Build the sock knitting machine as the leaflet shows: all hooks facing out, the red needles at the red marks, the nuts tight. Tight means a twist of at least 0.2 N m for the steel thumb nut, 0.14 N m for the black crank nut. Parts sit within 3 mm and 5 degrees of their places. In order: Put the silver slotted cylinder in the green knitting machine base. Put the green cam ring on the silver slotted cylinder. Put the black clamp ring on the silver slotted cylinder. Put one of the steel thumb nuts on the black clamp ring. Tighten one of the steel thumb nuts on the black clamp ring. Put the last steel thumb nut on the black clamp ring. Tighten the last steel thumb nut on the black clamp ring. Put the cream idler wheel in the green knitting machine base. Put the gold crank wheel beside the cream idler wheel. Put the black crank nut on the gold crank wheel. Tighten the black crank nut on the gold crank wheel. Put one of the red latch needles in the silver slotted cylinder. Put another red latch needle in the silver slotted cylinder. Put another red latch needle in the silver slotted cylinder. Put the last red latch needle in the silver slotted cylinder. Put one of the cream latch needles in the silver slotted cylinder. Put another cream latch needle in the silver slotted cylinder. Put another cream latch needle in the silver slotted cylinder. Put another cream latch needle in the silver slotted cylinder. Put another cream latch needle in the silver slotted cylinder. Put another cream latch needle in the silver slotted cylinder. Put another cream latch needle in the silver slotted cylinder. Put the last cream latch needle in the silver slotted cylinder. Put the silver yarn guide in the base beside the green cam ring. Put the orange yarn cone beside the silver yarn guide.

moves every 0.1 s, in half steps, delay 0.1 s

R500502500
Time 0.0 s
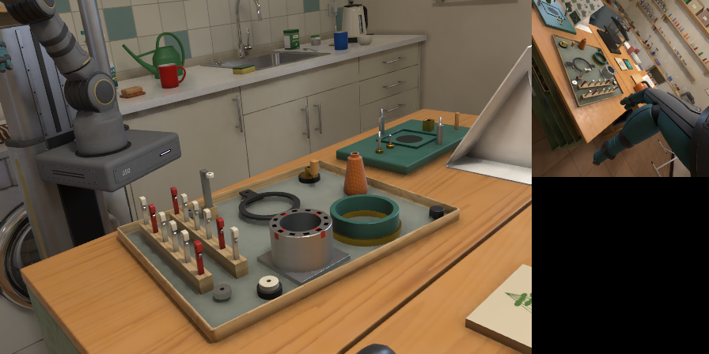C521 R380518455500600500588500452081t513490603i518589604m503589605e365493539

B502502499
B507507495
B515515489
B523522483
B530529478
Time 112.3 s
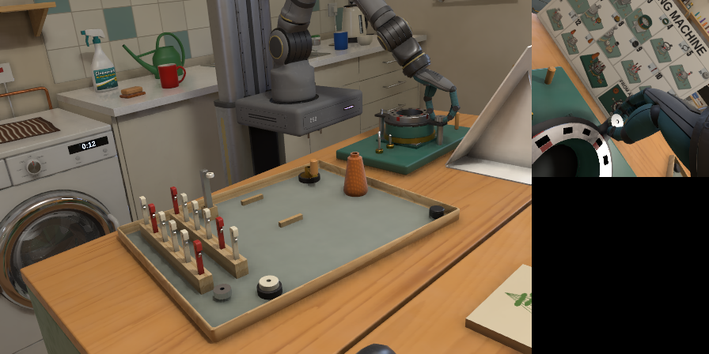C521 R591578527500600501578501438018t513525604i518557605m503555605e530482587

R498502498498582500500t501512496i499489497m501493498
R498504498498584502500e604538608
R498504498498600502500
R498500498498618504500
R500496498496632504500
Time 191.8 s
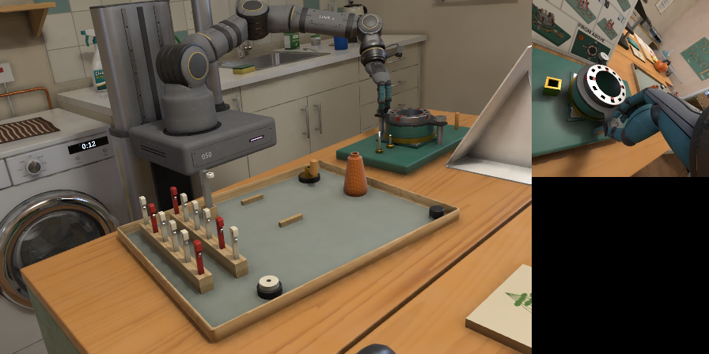C521 R565577557500600499494499400017t511524604i518552605m503555605e486518596

R496500498500550500500t502508498i500496499m500497499
R496500500500530500500t501500500i500501500m500501500
Rt502499500i499502500m500501500
Rt502498500i499502500m500502500
Rt502498500i499501500m500502500
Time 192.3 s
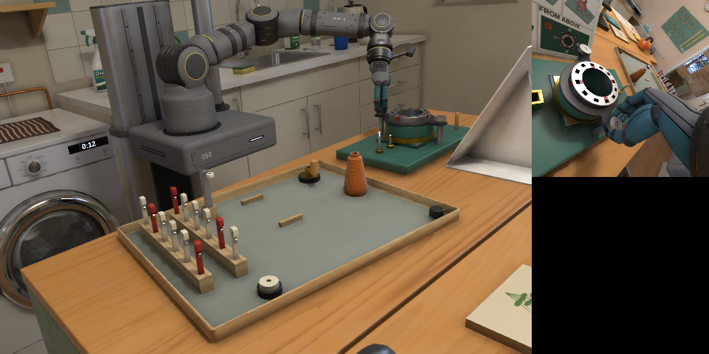C521 R565577557500600499469500405021t510522604i519555605m503557605e492522591

Rt501494500i499504500m500505500
Rt501494500i499507500m500505500
Ri499508500
R500502498t501498501i500504500
hold
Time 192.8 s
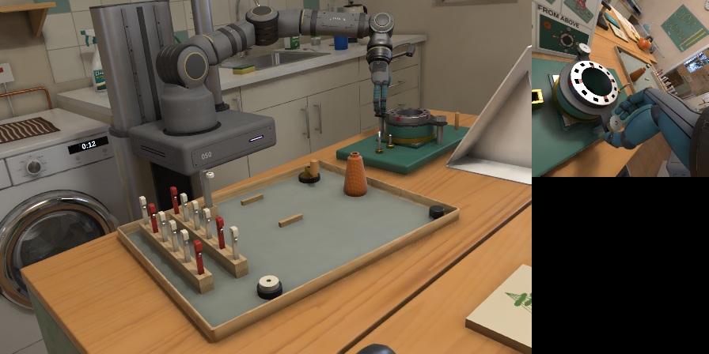C521 R565577557500600500469500405034t512516604i517563605m503562605e493522591

Ri500499500
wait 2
R500498500500460500500
R500494500500418500500e437458550
R500490502500382500500
R498492500500374500500
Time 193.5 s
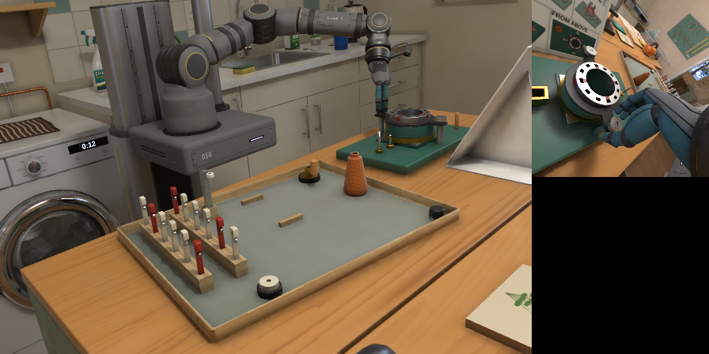C521 R565576557500600500483500401035t512515605i517563605m503563605e489520594

R498502500498404500500
R496512500t501504500i500498500m500497500
Rt501506500i500495500m500494500
Rt500506500
Rt500506500i500495500m500494500
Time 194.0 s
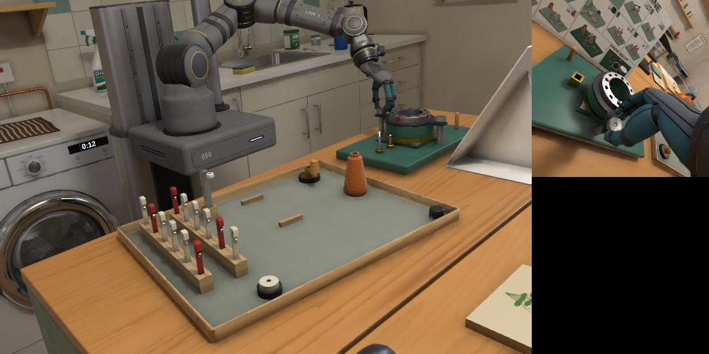C521 R565576557500600500540500408029t513518605i517561605m503560606e478510598

Rt500506500i500495500m500494500
Rt500503500i500495500m500499500
Rt500502499i500499500m501498499
Rt501514496i500493498m501494498
Rt502525491i500486495m501490496
R500502498
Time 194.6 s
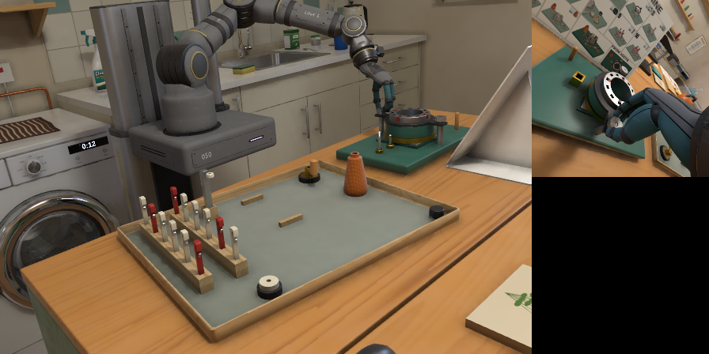C521 R565577558500600500541500409019t513524605i518555605m503556606e478510598

Rm500490496
Rt501524491i498487496m500489496
Rt501527488i498485494m500488495
Rt501522491i499489496m501490496
Rt501525490i499487495m501489496
R498502496500502500500t500528487i499484493m502487494
R498502498500516500500t500530486i499483493
R498502498500534500500
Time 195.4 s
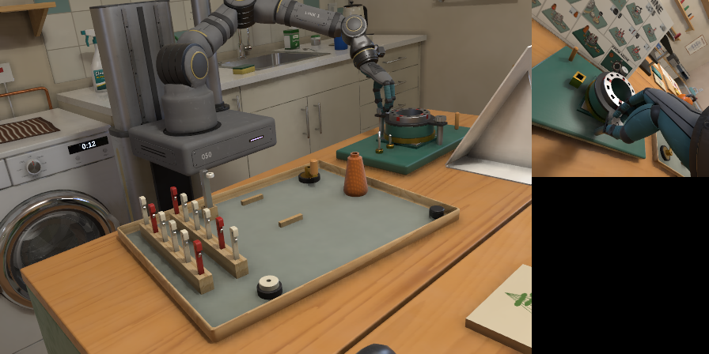C521 R565577558500600500540500408015t515526604i518553604m503555605e478510598

R498502498500548500500
R498502498500552500500
R496502498500540500500
hold
Rt504529487i498485494m500484494
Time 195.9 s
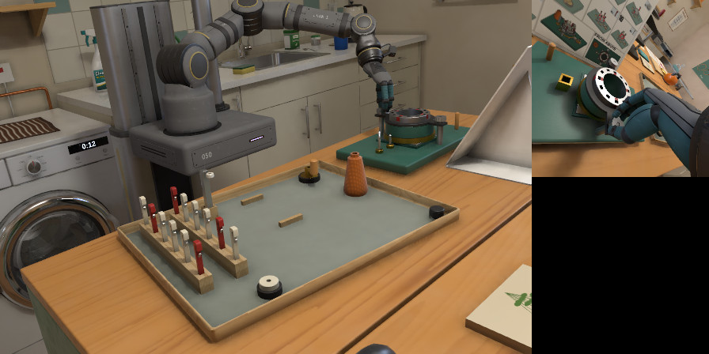C521 R566577558501600500514500401015t511526604i519551604m504557606e483515598

hold
hold
hold
R494502496500526500500
R494502496500548500500
R494502496500568502500t506529487m500483493
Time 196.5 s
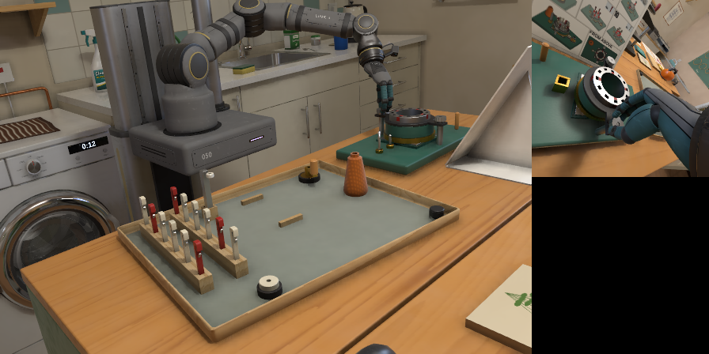C521 R566577558501600500507500400015t511527604i519551604m504557606e484516597

R492500496500572502500t505522491i498489496m500487495
R492500496502556502500t503508498i499497499m500495499
Rt501500500i500501500m500501500
Rt501499500i500502500
Rt502499500i500502500m500502500
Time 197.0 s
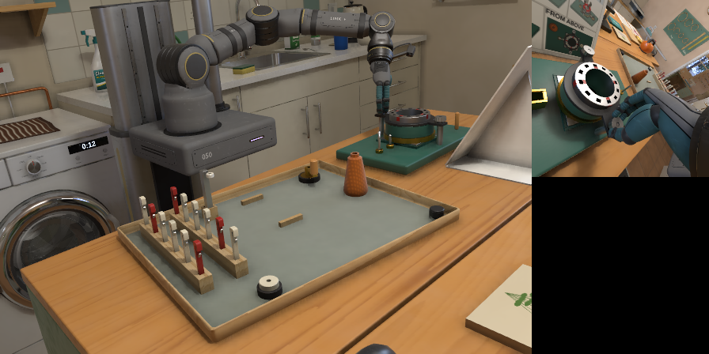C521 R566577557500600500471500404019t509524604i520553605m504559606e492522591

R496502500500504500500t501499500i500501500m500502500
R498502500t501494500i499505500m500505500
Rt501491500i499508500m500505499
Rt501493500i499509500m499502499
Rt501497500i499505500
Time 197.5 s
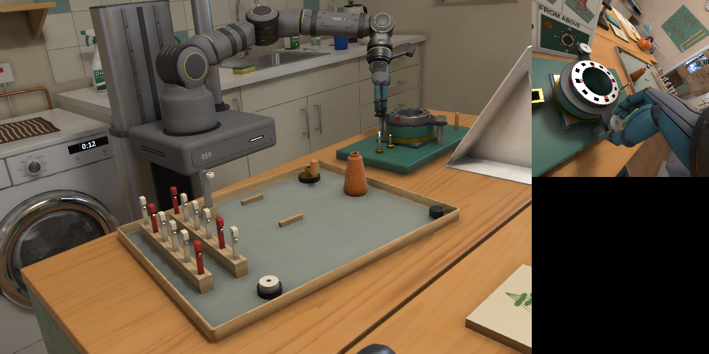C521 R565577557500600500469500405032t511517604i519561605m504564606e493522591

Ri499500500
Rm500499500
hold
Rt501500500
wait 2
R498482498
R496466492
R489462479e490482505
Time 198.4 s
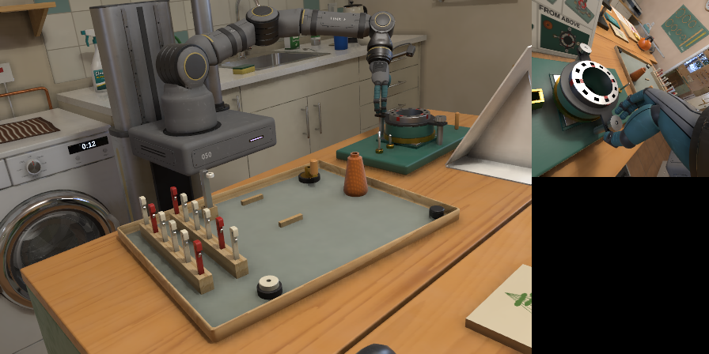C521 R565576557500600500469500405034t513516604i518562605m503563605e493522590

R482472461
R470482434
R461488406
R449492383
R442496367i500501500m500501500
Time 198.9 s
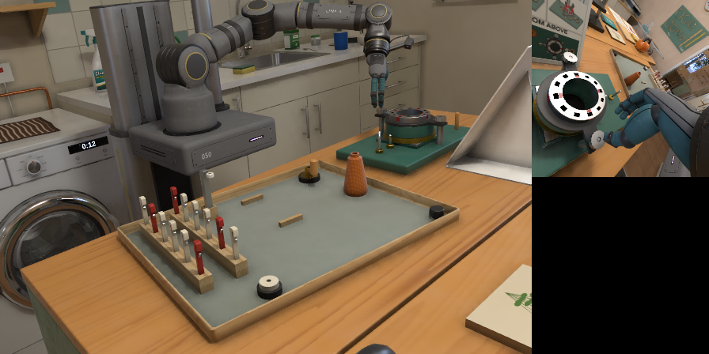C521 R561571549500600500469500405034t513516604i518562605m503563605e490518591

R438498359e491470490
R436500357t500499500e499474484
R436500359e505476478
R436500361i500501500e510476469
R436500361
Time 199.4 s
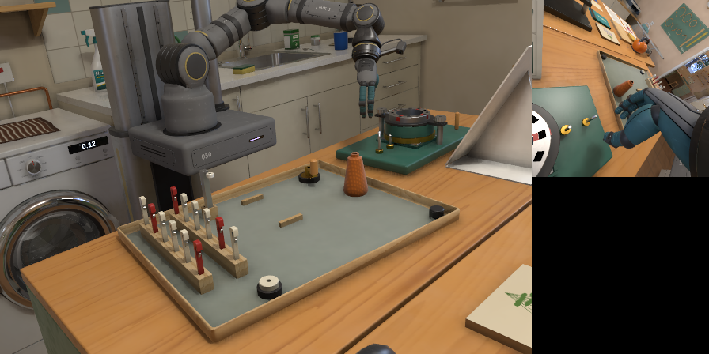C521 R550570523500600500469501405036t513515604i518563605m503564605e489511589

R436498359m500501500
R434498359
R434498358t500499500
R434500358
R436500357i500501500
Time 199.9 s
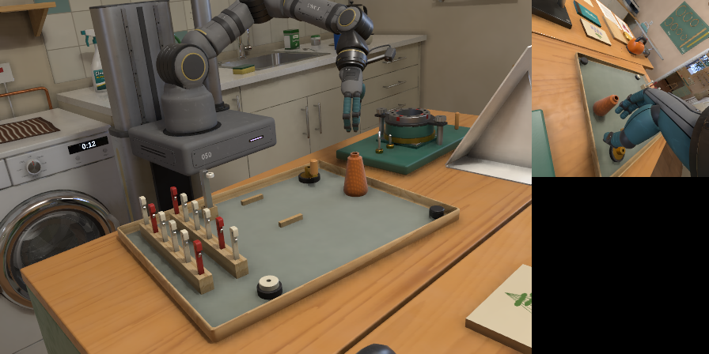C521 R537569496500600500469500405037t513515604i518564605m503564605e492506580

R436502357t500499500
R436502359m500501500
R436504357e521494405
R436502357t500499500i500501500e516498397
R436504357e512502393
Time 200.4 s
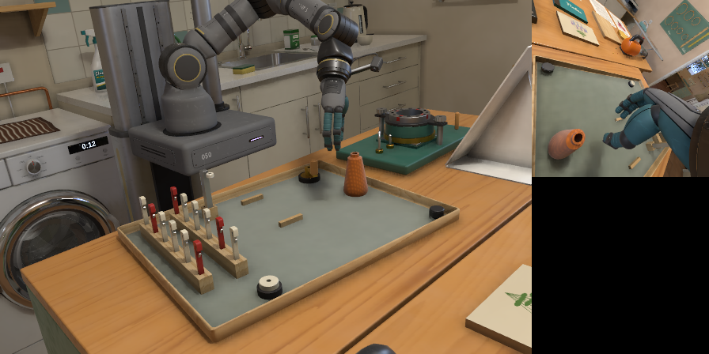C521 R524569469500600500469500405039t512514604i518565605m503565606e496503562

R436504357e504506388
R436502359e497510384
R438502357
R438504359
R438512361
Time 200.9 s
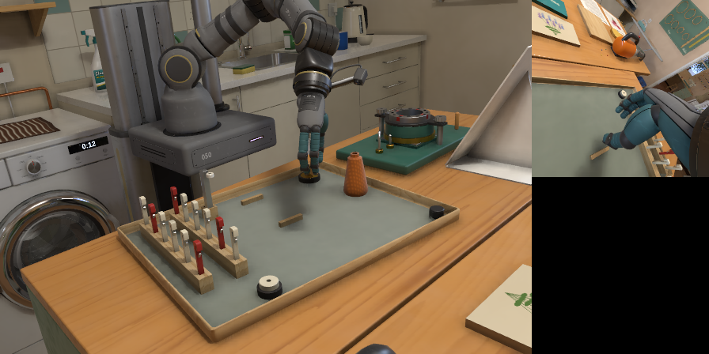C521 R512569442500600500469500405040t512513604i518566605m503565606e497504540

R438522363
R440532363
R442540365
R445548369
R449558383
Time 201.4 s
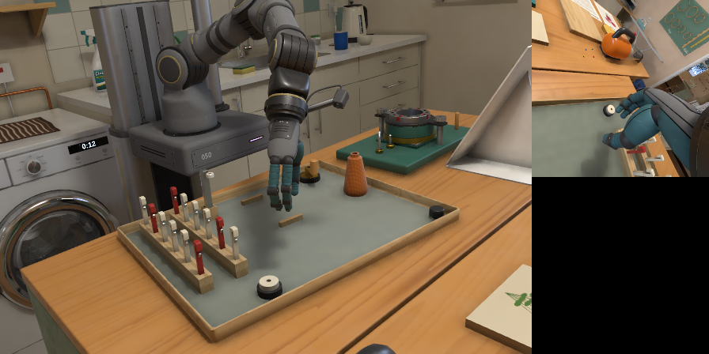C521 R499573415500600500469500405040t512513604i518566605m503565606e491512516

R456568400
R470572432
R482568461
R493548484
R498528496
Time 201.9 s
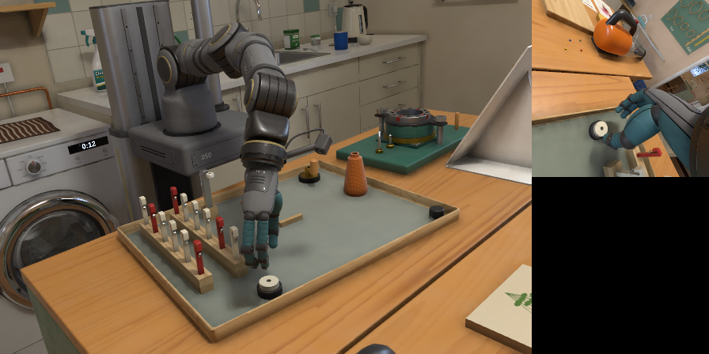C521 R491585397500600500469500405040t512513604i518566605m503565606e479528498

hold
hold
hold
hold
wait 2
R502502500
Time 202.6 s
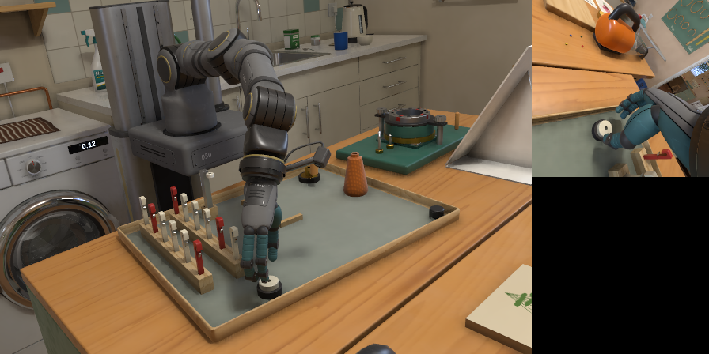C521 R491588397500600500469500405040t512513604i518566605m503565606e479530498

hold
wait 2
R500516502
R500530504
R498540504
R498540502
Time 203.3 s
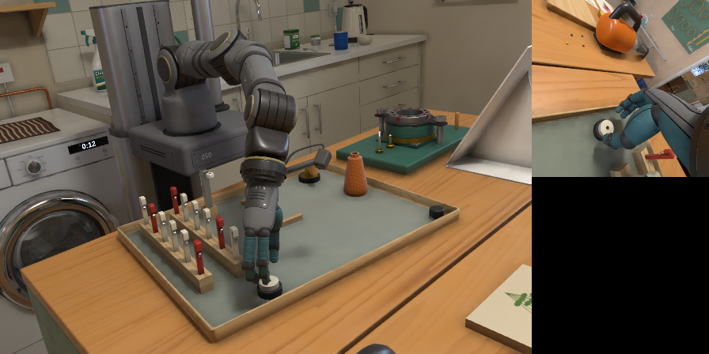C521 R491589397500600500469500405040t512513604i518566605m503565606e479530498

R498530502
hold
hold
Rt500503500i500497500m500497500
Rt500505500i500495500m500495500
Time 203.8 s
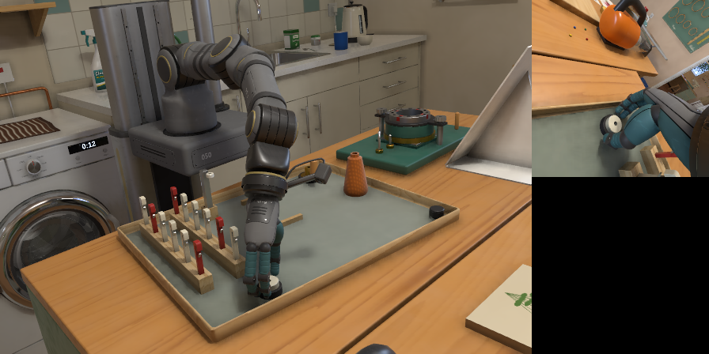C521 R491594397500600500469500405040t512513604i518566605m503565606e479532498

Rt500505500m500495500
Rt500505500i500496500m500494500
Rt500504500i500496500m500494500
Rt500504500i500496500m500494500
Rt500504500i500496500m500494500
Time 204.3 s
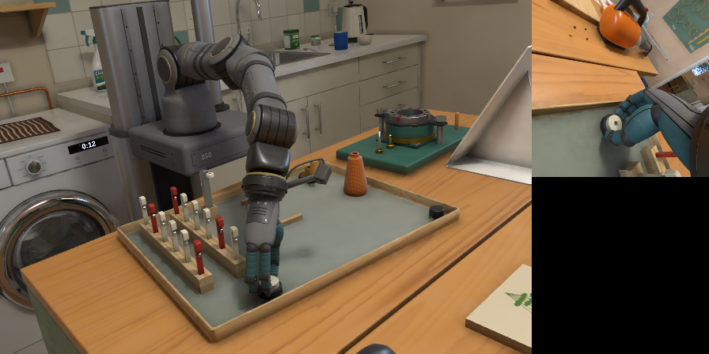C521 R491594397500600500469500405027t513519605i518559605m503558606e479532498

Rt500499500i500496501m500494500
Ri500496500m500499499
Ri500495500
Rt500502500i500494500
Rt500506499i500497499m500497499
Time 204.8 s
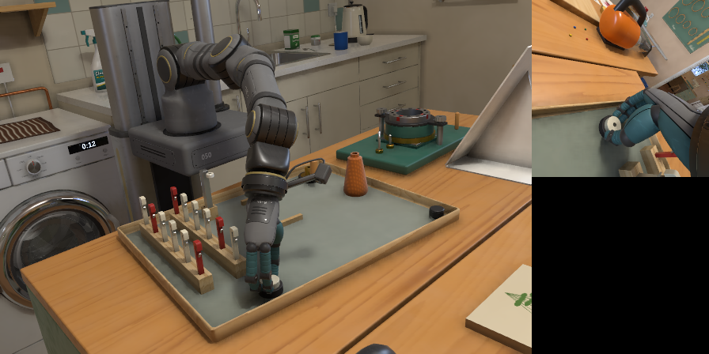C521 R491594397500600500469500405024t513518605i518554606m503555605e479532498

Rt501510498i499496498m500496499
Rt501512498i499495498m500496499
Rt501511498
R500500500500498500500t501510498i500495499
R500478502t501509498
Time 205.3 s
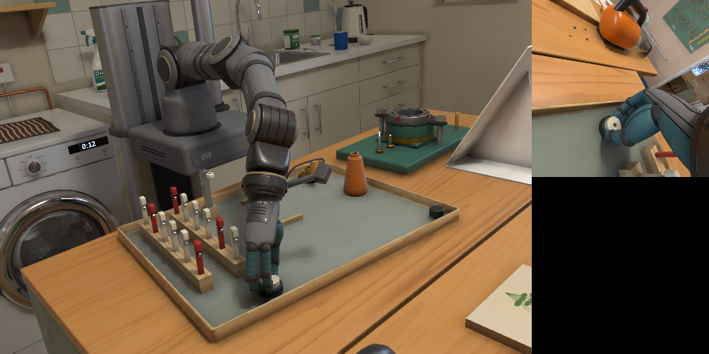C521 R491594397500600500469500405022t513519605i518553605m503554605e479532498

R504450508500496500500
R513420525500490500500
R525404549500486500500e539412558
R540404576500480500500
R552412597500478500500
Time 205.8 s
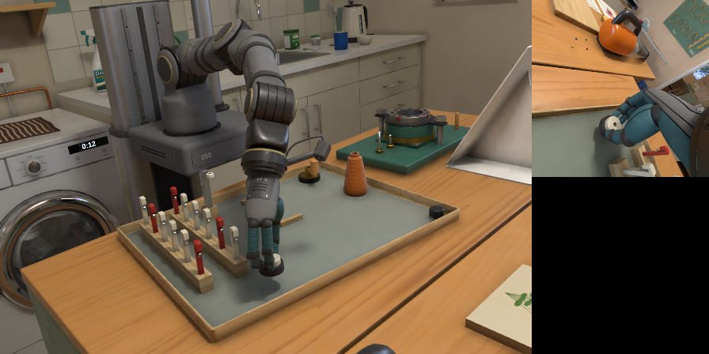C521 R492585400500600500473500404021t513520604i518554606m503553605e482524502

R561426615500474500500
R565438627500472500500
R570454632502470502500
R570466636502470502500
R574478638502468502500
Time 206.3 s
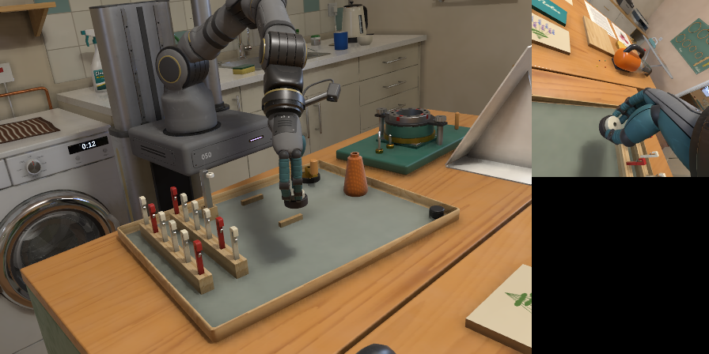C521 R504570421501600499490499401021t513520604i518554606m503553605e489504522

R576486638502468500500
R576494638502466500500
R574498638502466500500
R572500640502466502500
R570502640502466502500
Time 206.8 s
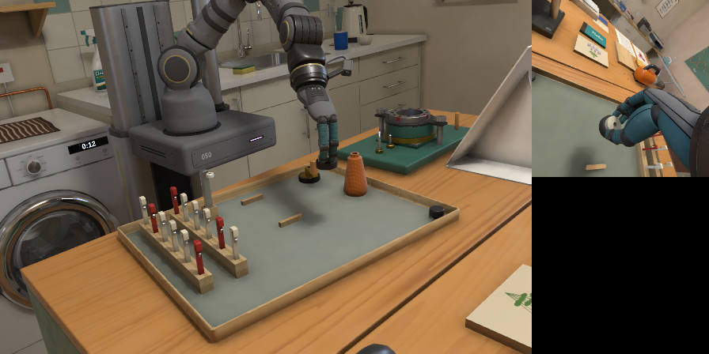C521 R519566447501600499511499401021t513520604i518554606m503553605e487492542

R570502640502466500500e473476582
R570502638502464500500
R570500636500464500500
R572500632500466500500
R571504630500468500500
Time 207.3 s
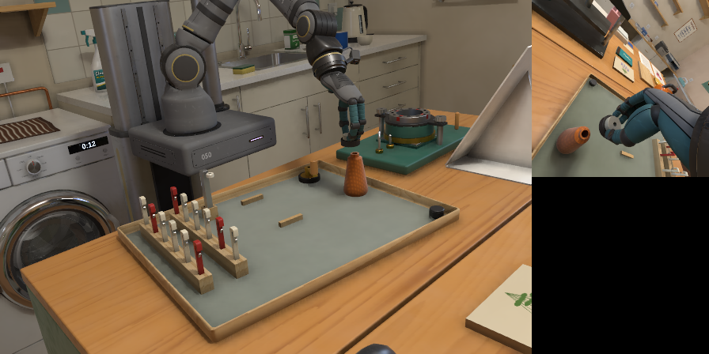C521 R533566474500600500534500406021t513520604i518554606m503553605e482487557

R569506630502468500500
R570510634502470500500
R570512638502470500500
R572518640502472500500
R572524638500474500500
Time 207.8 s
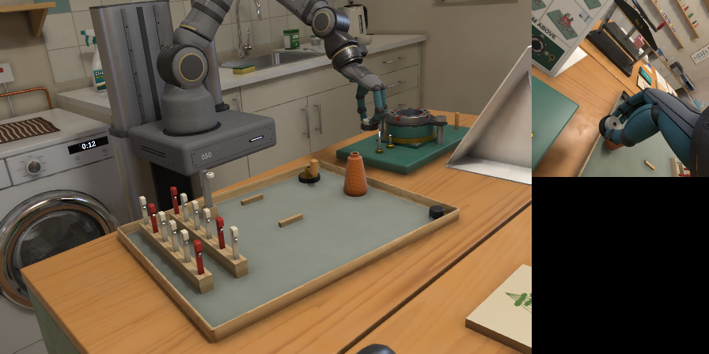C521 R547567500500600500553500415021t513520604i518554606m503553605e479487568

R567532628500476500500
R559538617500480500500
R543544588502484500500
R529544556
R516534527
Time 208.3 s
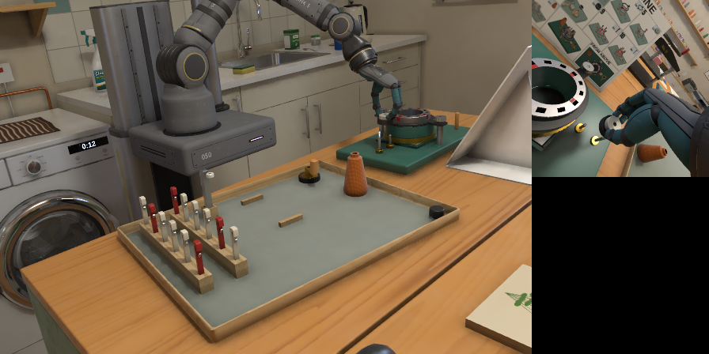C521 R560573524500600500566500425021t513520604i518554606m503553605e480492577

hold
R502510502t501507499i499494498
hold
hold
Rt500505499i500496499m500499500
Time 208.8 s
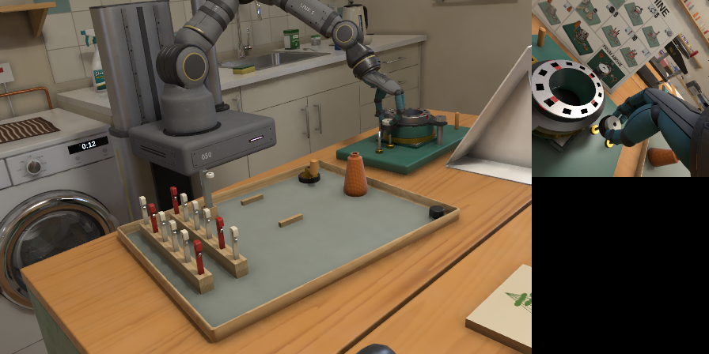C521 R562577528500600500567500426021t513519605i518554606m503552605e482494578

hold
hold
Rt501506499
R500502500
R504506502498498500500
R508510502496498500500
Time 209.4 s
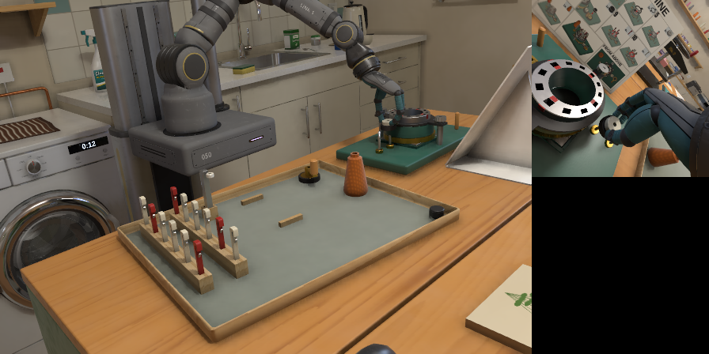C521 R562577528500600500567500426022t512519605i518554606m503553605e482494578

R508510502
R504508500
R502514498
R500522498
R502528498
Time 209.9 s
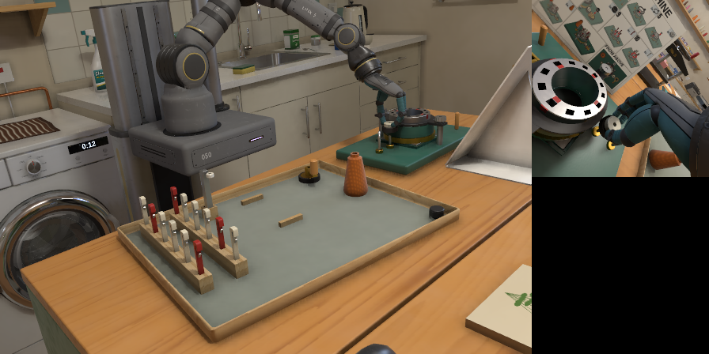C521 R563579528500600499568499427022t512519605i518554606m503553605e483495579

R500528500
R500522498
hold
hold
hold
